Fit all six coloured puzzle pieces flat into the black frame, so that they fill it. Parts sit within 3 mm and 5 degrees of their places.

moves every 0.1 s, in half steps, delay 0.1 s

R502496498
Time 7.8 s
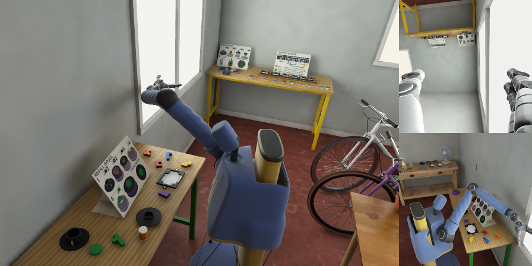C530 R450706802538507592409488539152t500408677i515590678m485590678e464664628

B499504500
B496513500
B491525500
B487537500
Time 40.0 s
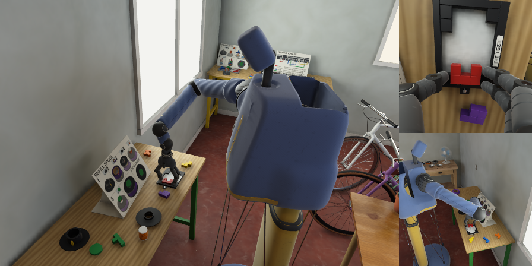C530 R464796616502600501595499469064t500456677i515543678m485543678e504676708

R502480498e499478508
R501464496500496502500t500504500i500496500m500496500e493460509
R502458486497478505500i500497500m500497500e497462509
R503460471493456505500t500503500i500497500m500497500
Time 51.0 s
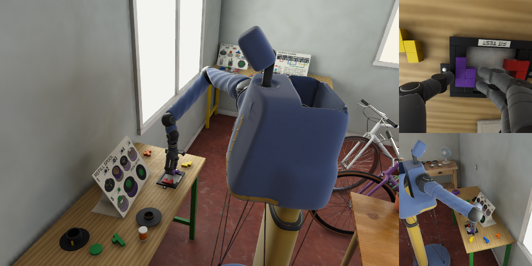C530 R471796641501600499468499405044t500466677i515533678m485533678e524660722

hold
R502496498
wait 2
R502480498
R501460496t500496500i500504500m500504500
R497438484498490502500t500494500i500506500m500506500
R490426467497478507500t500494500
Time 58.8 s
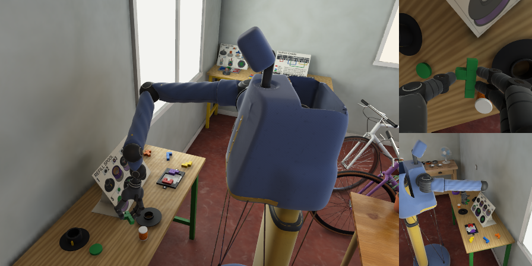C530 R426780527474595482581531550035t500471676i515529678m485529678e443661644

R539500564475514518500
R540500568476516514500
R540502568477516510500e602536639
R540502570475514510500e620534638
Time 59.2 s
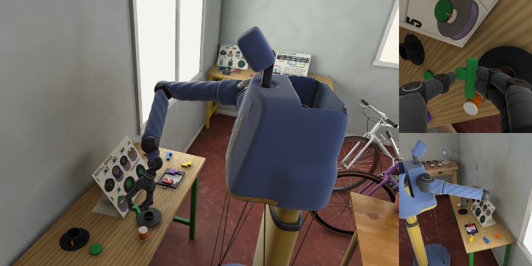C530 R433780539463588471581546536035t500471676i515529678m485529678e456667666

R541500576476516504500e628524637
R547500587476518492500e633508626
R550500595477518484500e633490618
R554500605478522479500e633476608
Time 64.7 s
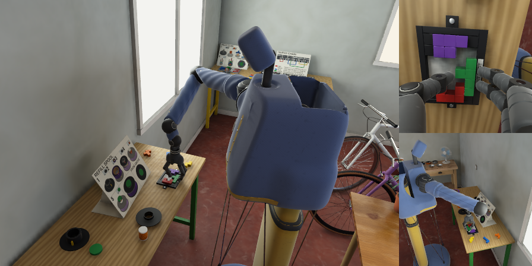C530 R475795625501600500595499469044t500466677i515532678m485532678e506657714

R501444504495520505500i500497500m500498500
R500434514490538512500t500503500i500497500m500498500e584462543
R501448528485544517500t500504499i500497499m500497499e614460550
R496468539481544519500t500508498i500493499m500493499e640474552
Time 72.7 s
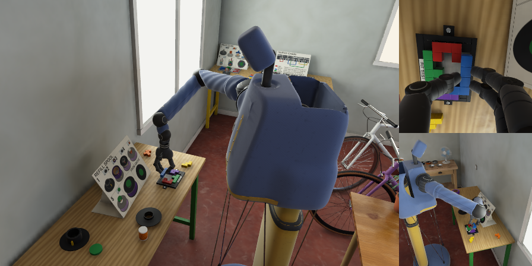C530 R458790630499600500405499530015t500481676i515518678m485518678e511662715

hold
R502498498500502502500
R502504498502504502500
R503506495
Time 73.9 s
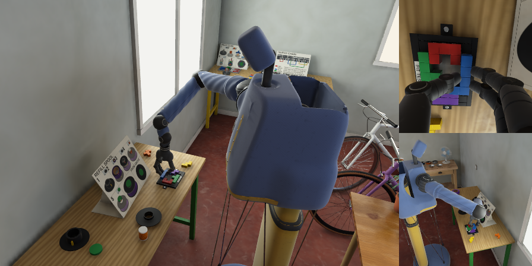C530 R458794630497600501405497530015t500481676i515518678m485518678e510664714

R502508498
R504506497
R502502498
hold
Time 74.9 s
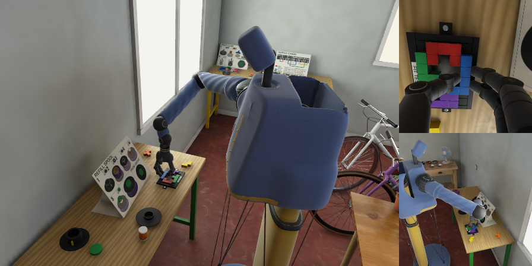C530 R458796630497600501405497530016t500479677i515518678m485518679e510665714

Rt500498500i500503500m500503500
hold
Ri500502500m500502500
hold
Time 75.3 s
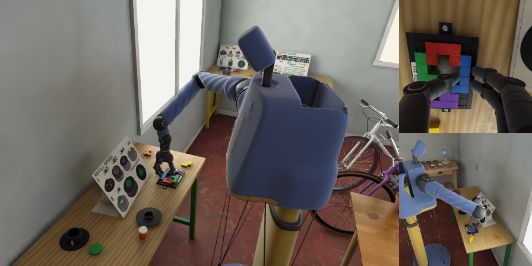C530 R458796630497600501405497530022t500477677i515521678m485521679e510665714

hold
hold
Rt500499500
R502496498
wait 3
R501496492
R500496486
R497496484
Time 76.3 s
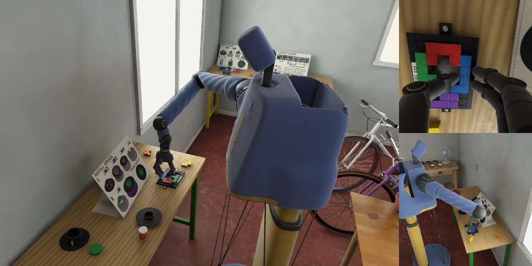C530 R458796630497600501405497530024t500476677i515522678m485522678e509665714

R498496486
R498496488
R501498492
R501498496
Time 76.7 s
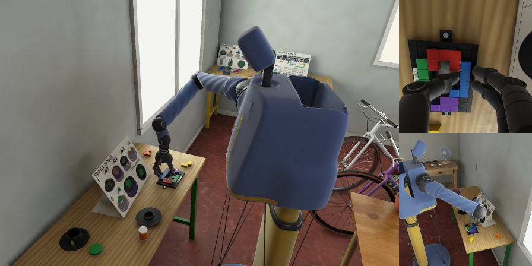C530 R457796627497600501405497530024t500476677i515522678m485522678e507666713

hold
hold
R502482498
R502462500t500496500i500504500m500504500
R500438510495506509500t500488500i500512500m500512500e541462528
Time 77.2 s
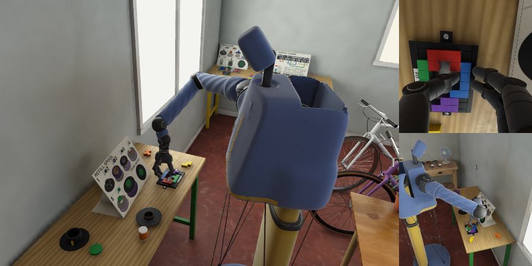C530 R457793627497600501405497530024t500476677i515522678m485522678e507665713

R498428523491512518500t500481500i500520500m500520500e579452546
R497444541488514526500t500478500i500523500m500523500e612454554
R497472555489514534500e641468557
R494486564490514538500e652474550
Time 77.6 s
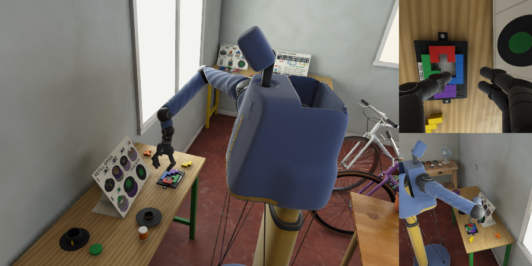C530 R456782632485599497408488538060t500458677i515540678m485540679e521657721

R493490566492516540500
R490494564496518539500
R490500564501520540500
R482500576506526534500
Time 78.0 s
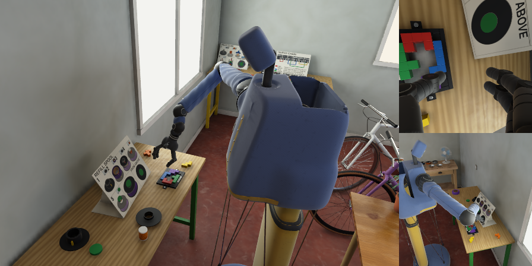C530 R453780646459591495420466549076t500450677i515549678m485549679e549652729

R471498596510534523500
R459498598508536509500
R451498585503532491500
R449498573499528480500
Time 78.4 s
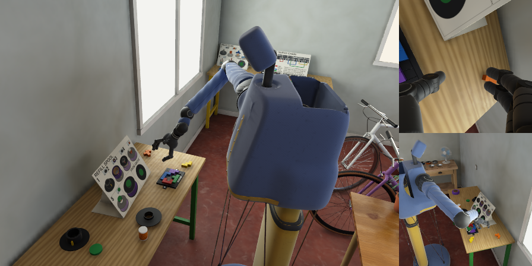C530 R446780666446583511439452563077t500450677i515549678m485549679e557651730

R446496568493526469500e421500489
R446496564487524458500
R444494564484522452500
R444502564480520453500
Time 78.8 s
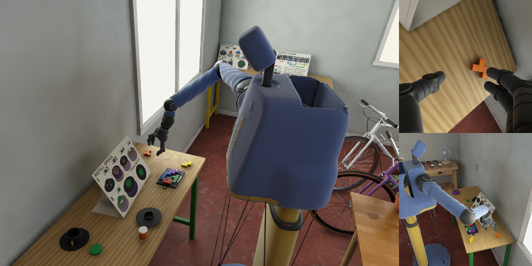C530 R435781681467593514443469576077t500450677i515549678m485549679e543651728

R447510558479518457500
R461524543485516470500
R474532527491512483500
R492528512
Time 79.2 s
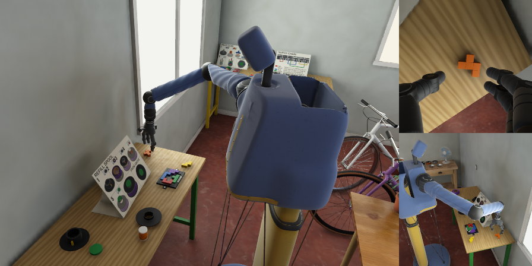C530 R424784694496600501449497586077t500450677i515549678m485549679e523654722

R500518500502502498500
R504508497
hold
hold
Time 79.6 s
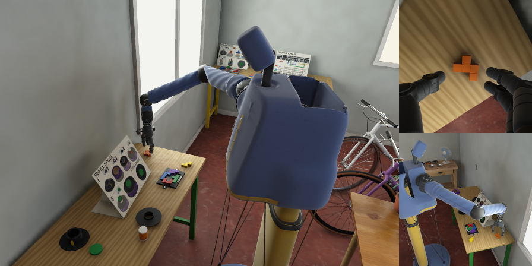C530 R423789695500600500451500587077t500450677i515549678m485549679e518657720

R501508496t500502500i500498500m500498500e491504495
R501520496e489508494
R501530496t500507499i500495499m500495499e487514492
R504534497t500503500i500498500m500498500e487516492
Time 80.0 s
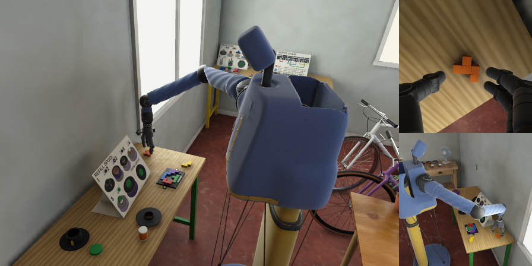C530 R423792695500600500451500587074t500451677i515548678m485548679e517657719

R504526497t500499500i500501500m500500499
R502514498i500501500m500502500
R504506499i500501500m500501500
hold
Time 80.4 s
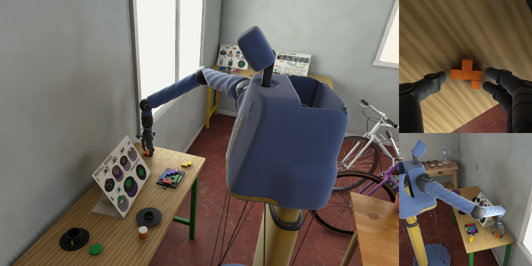C530 R423799695500600500451500587072t500452677i515547678m485547678e516660718

R502496498
Rt500504500i500496500m500496500
Rt500505500i500495500m500495500
Rt500505500i500495500m500495500
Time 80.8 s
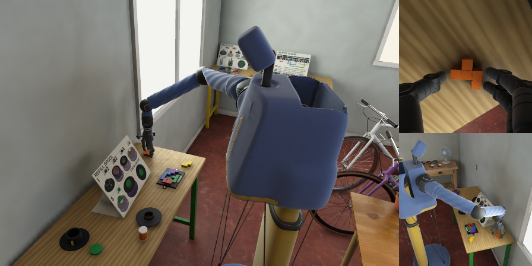C530 R423799695500600500451500587069t500453677i515545678m485545678e516660718

Rt500505500i500495500m500495500
Rt500505500i500495500m500495500
Rt500505500i500495500m500495500
Rt500501500i500499500m500499500
Rt500505499i500497499m500497499
Rt500511498i500493499m500493499
Rt500515497i500489498m500489498
Rt500514497
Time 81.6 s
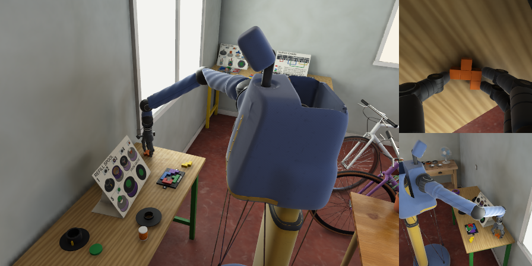C530 R423799695500600500451500587056t500460677i515539678m485539678e516660718

R502490498t500515497i500488498m500488498
R502482498
R502470498
R504462497
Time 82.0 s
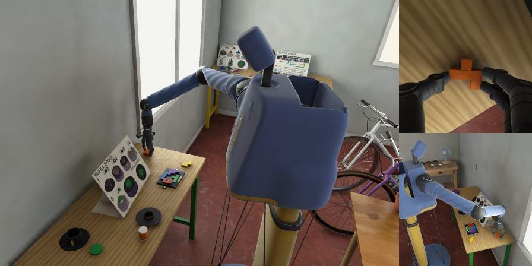C530 R423797695500600500451500587056t500461677i515539678m485539678e516659718

R502464498
R502472498
R502482498
hold
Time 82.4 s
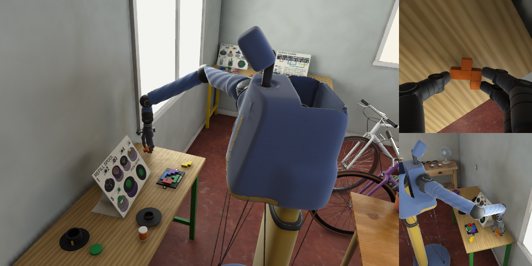C530 R423790695500600500451500587056t500461677i515539678m485539678e518657720

hold
hold
R502482498500496502500
R505466493503494506500
R521456470511490516500
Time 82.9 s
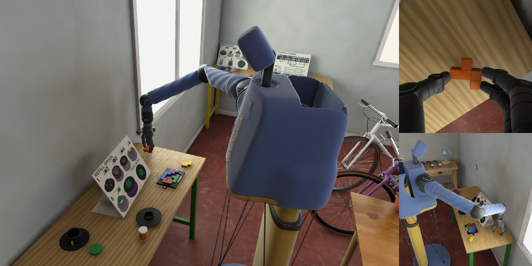C530 R423788695499600501450499586056t500461677i515539678m485539678e520655721

R541456444519486527500
R552468424523482543500
R555484416525478551500e600492528
R554492422518478546500e591492521
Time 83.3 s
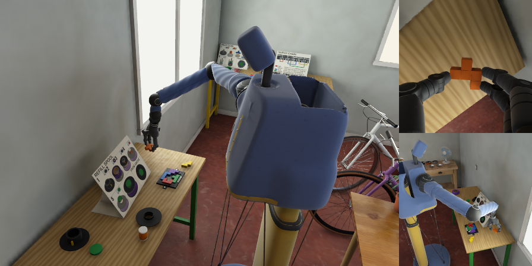C530 R430781685479597512444478580056t500461677i515539678m485539678e534653726

R548498433510480537500
R541502441505480532500
R548502433502476524500
R559498415496468515500
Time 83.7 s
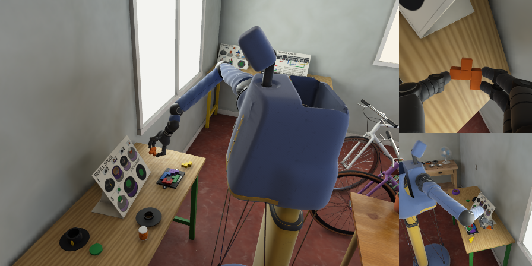C530 R439780670450585516443454567055t500461677i515539678m485539678e549652729

R563496404489462498500
R559496405486462476500
R548500413486466462500
R540502424492474453500e417508487
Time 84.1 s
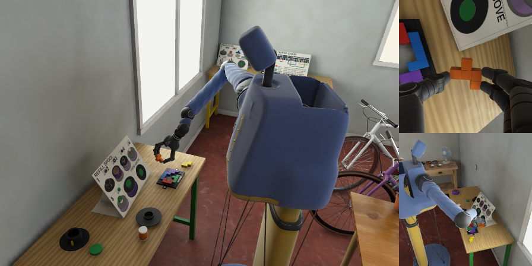C530 R452779651450587499427458554055t500461677i515539678m485539678e555652730

R534500434500480451500e385512477
R534502434508482452500e367526467
R537508431513482455500
R536518439514484465500
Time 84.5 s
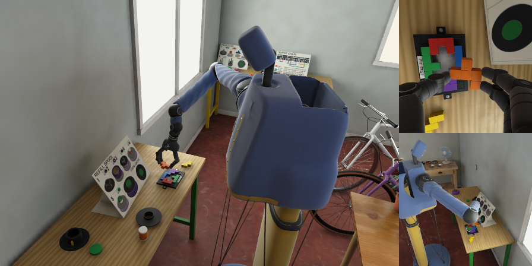C530 R462781633485599492408489538055t500461677i515539678m485539678e527657723

R525530455512488478500
R516534473508494487500
R508528488503498493500
R504518497
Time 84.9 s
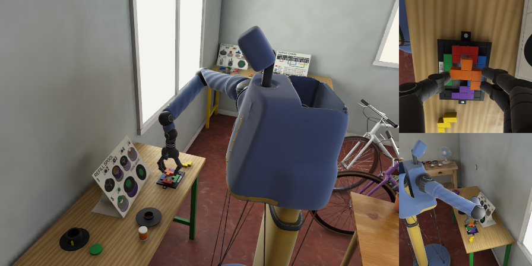C530 R467787626499600498405499531055t500461677i515539678m485539678e514662717

hold
hold
hold
R501500496
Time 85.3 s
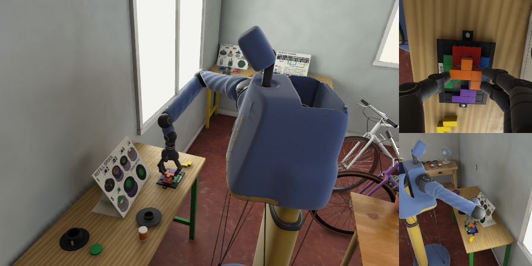C530 R468789626500600498405500531055t500461677i515539678m485539678e513664716

R501504496502498500500
R501508496
R500506498
R502504498
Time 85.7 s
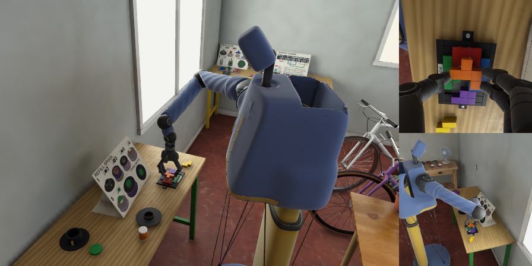C530 R468791625500600499405500530055t500461677i515539678m485539678e512664715

R502504498
R502504498
R502504498
R502504498
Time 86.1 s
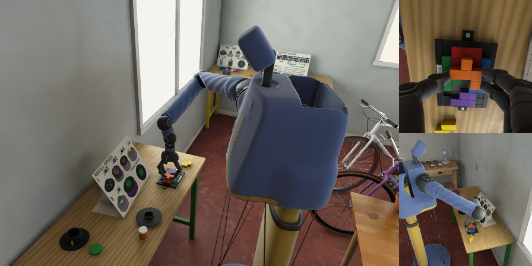C530 R467792625500600499405500530055t500461677i515539678m485539678e511665715

R502502498
hold
R502500498
hold
R502496498
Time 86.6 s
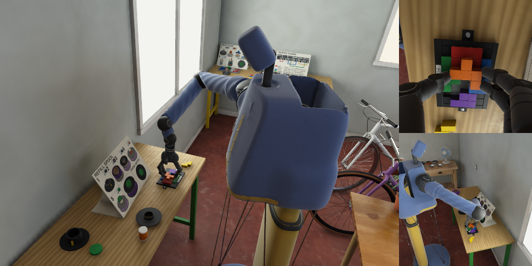C530 R467793626500600499405500530055t500461677i515539678m485539678e512666715

hold
R502498498
hold
Rt500512497i500490498m500490498
Rt500505499i500496499m500496499
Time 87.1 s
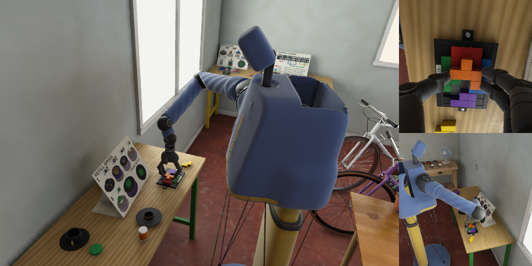C530 R467793626500600499405500530056t500461677i515539678m485539678e512666715

R501500496t500499500i500501500m500501500
Rt500498500i500502500m500502500
Rt500497500i500503500m500503500
Ri500503500m500503500
Rt500498500i500502500
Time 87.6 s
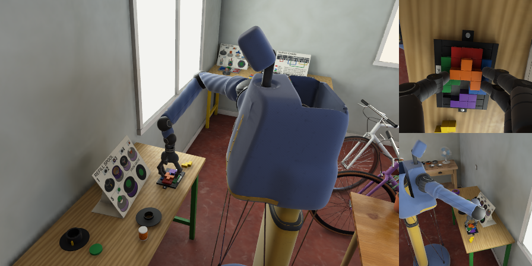C530 R467793625500600499405500530061t500458677i515542678m485541678e511666715

Rt500498500m500501500
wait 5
R502496498
hold
hold
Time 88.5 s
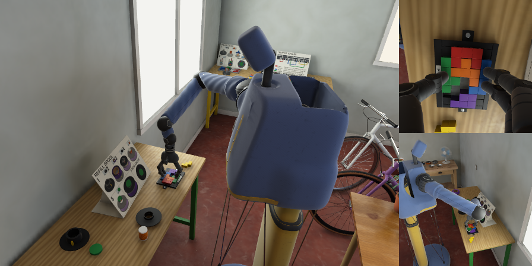C530 R467793625500600499405500530064t500456677i515543678m485543678e511666715

hold
hold
hold
R502498500
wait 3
R502480498500496502500
R504462501500490502500t500504500i500496500m500496500
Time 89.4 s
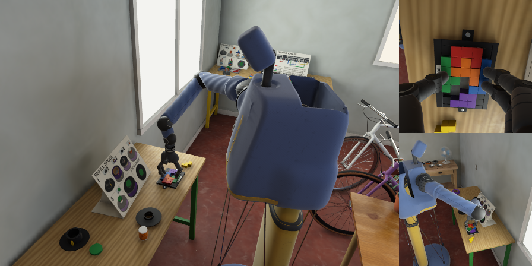C530 R467793626500600499405500530064t500456677i515543678m485543678e512665715

R515456516496474511500i500498500m500498500
R525460530491458520500t500503500i500497500m500497500
R531472541492450524500t500504499i500497500m500497500
R532486543494450525500t500501500i500498500m500498500
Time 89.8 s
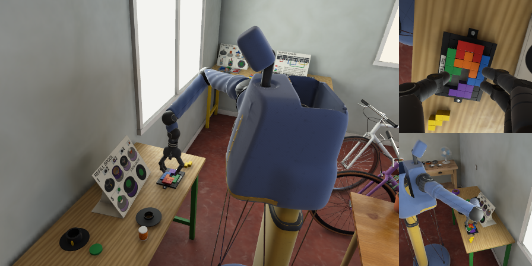C530 R470786629492600495401493512059t500459677i515541678m485541678e525660722

R530494544496450525500
R530494546502444522500
R531494550510438521500
R535496551515434516500
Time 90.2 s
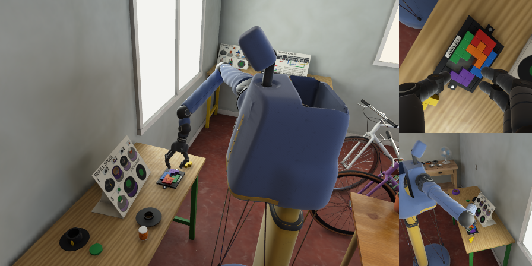C530 R475784639479597488407476473056t500460677i515539678m485539678e551653729

R535498553520432509500
R533500553524432498500
R531500552526434488500
R528500548523442478500
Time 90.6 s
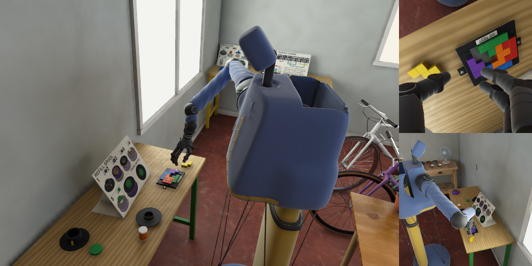C530 R483784651479597490434478428056t500460677i515539678m485539678e564647731

R528504546518448475500
R527510542512456478500
R524514536510466484500e479500497
R515518520507480491500e484504499
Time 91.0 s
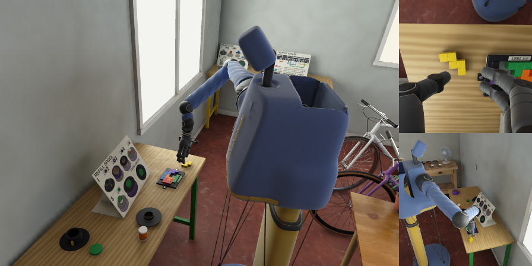C530 R489785662496600498467496406056t500460677i515539678m485539678e561648731

R506520509e486506498
R504514501502498498500
hold
hold
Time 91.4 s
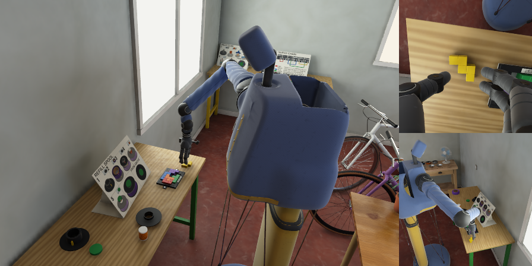C530 R491789665500600500476500403056t500460677i515539678m485539678e558649731

hold
R502508498t500502500i500499500m500499500
R499520496t500506499i500496500m500495500
R499528496t500502500i500498500m500498500
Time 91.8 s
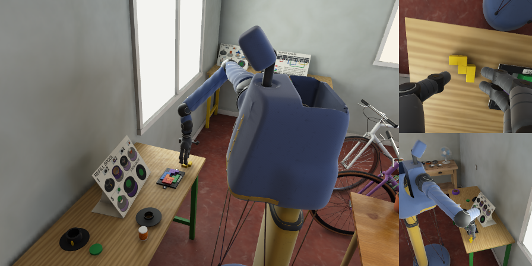C530 R491791665500600500476500403055t500461677i515538678m485538678e557649730

R500530498t500507499i500494499m500494499
R500524498t500498500i500501500m500501500
R502516498i500501500
hold
